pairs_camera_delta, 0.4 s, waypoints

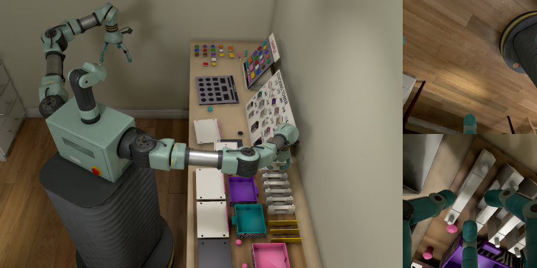R 346 142 1635, -3 61 79, 3 80 -61, 37, tips 0 -27 146, 23 13 147, -23 13 146. L -438 -409 1826, -2 68 74, 88 37 -31, 142, tips 0 82 147, 71 -41 147, -71 -41 147. Base. Camera 1391, 2 -67 -74

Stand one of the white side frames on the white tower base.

R: position x=-4 y=+23 z=+28 grip=-1 thumb thumb_x=+0 thumb_y=+0 thumb_z=+0 index index_x=+0 index_y=+0 index_z=+0 middle middle_x=+0 middle_y=+0 middle_z=+0 | L: position x=+0 y=+0 z=+0 | base forward=+0 left=+0 turn_left=+0.0
